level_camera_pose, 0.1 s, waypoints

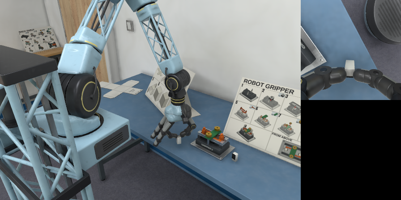R 88 649 920, 0 100 0, -98 0 -18, 10, tips 0 -20 159, 30 112 167, 0 14 161, -30 112 167. Base. Camera 717, -3 44 90, 100 6 0
R522662480500600500402500482010t500500500i500500500m500500500r500500500 B500500500

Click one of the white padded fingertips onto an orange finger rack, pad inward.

R523660480500600500402500482000t500509495i500494504m500485492
